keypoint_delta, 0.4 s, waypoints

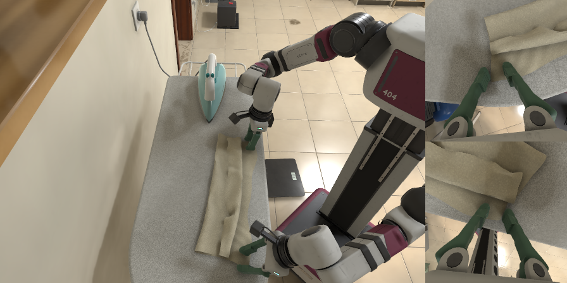R 125 746 664, -14 99 -3, -2 3 100, 27. L 81 744 274, -61 78 15, 21 -2 98, 27. Camera 1642, 0 75 67, 100 0 0

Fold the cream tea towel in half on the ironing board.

R498502490502501528503499475 L500504509496501474507500527
